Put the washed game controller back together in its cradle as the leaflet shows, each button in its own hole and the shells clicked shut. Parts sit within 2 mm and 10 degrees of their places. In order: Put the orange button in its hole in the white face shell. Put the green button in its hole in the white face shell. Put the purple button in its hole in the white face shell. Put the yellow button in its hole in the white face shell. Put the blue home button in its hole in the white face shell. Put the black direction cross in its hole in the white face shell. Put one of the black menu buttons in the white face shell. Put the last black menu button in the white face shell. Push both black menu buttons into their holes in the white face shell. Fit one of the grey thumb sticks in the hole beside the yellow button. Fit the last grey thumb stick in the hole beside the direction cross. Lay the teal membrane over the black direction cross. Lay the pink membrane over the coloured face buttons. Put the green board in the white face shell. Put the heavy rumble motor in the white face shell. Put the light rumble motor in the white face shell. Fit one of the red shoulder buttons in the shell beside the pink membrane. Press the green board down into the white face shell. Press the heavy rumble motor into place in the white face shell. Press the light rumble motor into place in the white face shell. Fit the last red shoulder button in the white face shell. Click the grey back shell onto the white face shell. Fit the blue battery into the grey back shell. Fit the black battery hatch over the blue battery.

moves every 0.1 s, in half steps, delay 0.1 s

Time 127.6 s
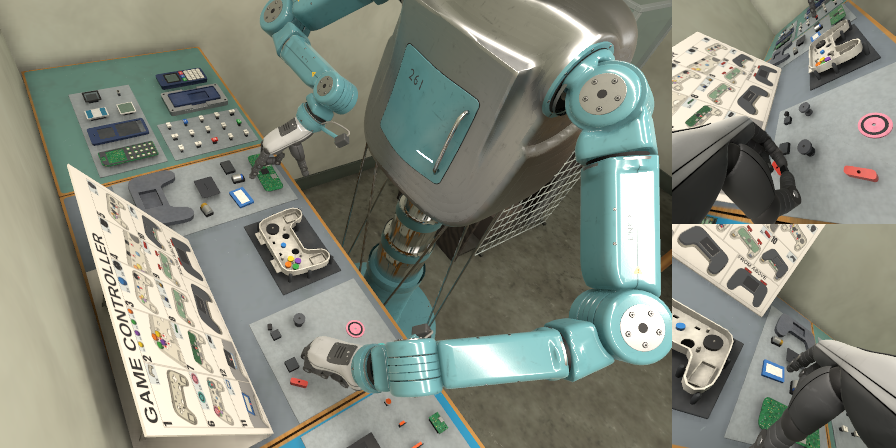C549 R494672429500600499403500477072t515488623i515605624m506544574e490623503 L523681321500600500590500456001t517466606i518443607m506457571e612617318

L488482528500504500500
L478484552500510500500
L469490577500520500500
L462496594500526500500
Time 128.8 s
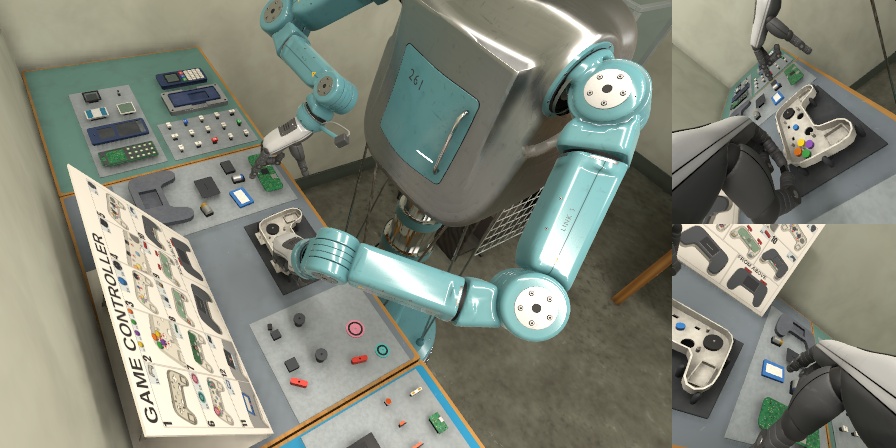C549 R494672429500600499403500477072t515488623i515605624m506544574e490623503 L504679370501600501561500420001t517466606i518443607m506457571e584626330

L476512558500510500500
L486516534500506500500
L493516515
L500512504
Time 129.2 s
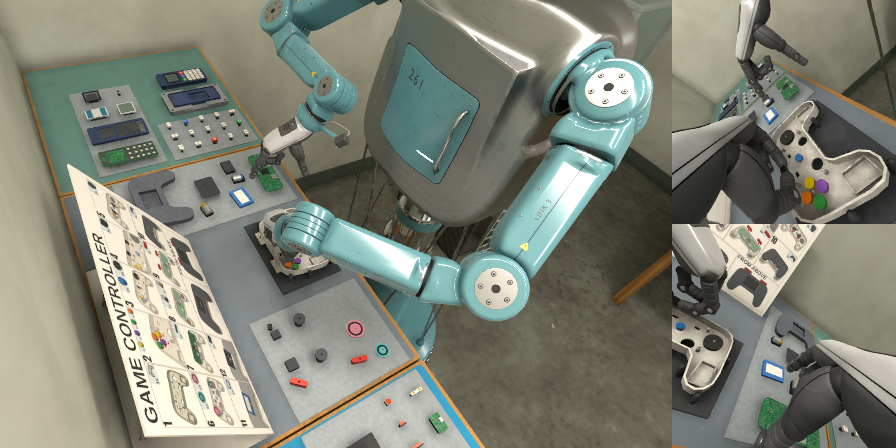C549 R494672429500600499403500477072t515488623i515605624m506544574e490623503 L499681383501600501552500415001t517466606i518443607m506457571e575628337

hold
L500500500
hold
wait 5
L500504500500496500500
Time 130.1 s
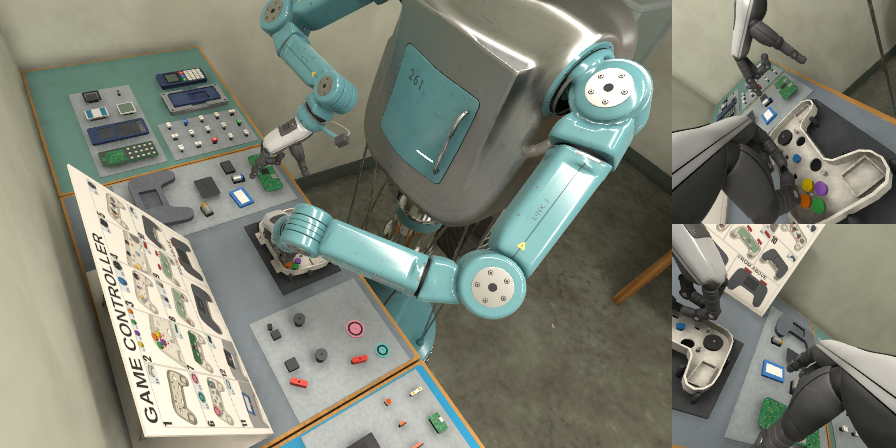C549 R494672429500600499403500477072t515488623i515605624m506544574e490623503 L499682384501600501552501415001t517466606i518443607m506457571e575628338

L500506500499494497500
L500508500
L500506500
L500504500
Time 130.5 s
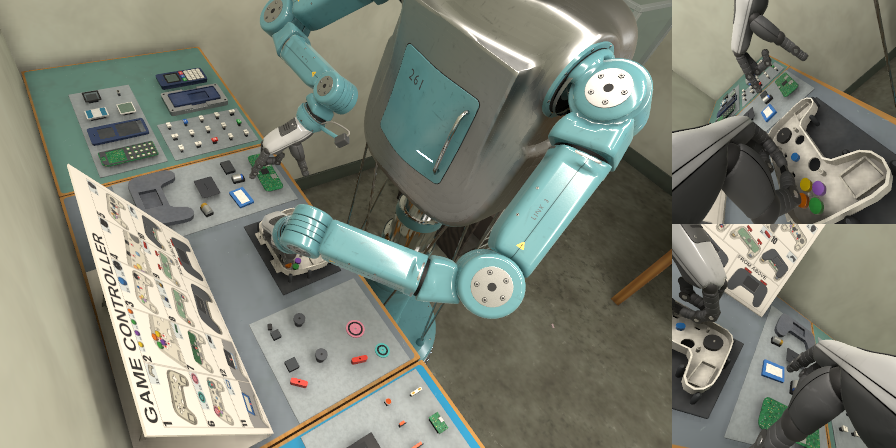C549 R494672429500600499403500477072t515488623i515605624m506544574e490623503 L499684384502600501554500416001t517466606i518443607m506457571e575629338

hold
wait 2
Li500501500
hold
Lt500501500i500500499
